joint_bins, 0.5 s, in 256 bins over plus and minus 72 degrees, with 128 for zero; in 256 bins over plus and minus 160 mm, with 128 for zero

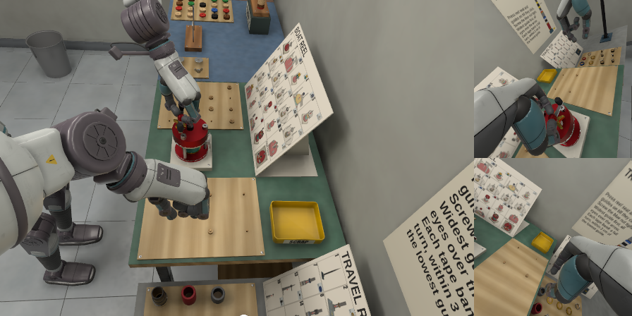R joints 109 68 -123 122 41 -52 76, 601 -314 189, 0 0 -100, 100 -1 0, 11, tips 22 36 153, 23 80 155, 9 55 92. L joints 93 39 -109 115 45 -47 55, 585 -2 144, 0 2 -100, -76 65 1, 3, tips 24 -41 132, 27 -74 135, 9 -55 79. Torso joints 559. Base. Camera 643 -603 728, 11 62 -78, 99 -7 8

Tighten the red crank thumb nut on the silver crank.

128 128 128 128 128 128 128 24 128 128 128 128 128 128 128 128 128 131 128 125 126 137 137 112 10 127 134 129 127 122 130 128 129 130 128 128 128 128
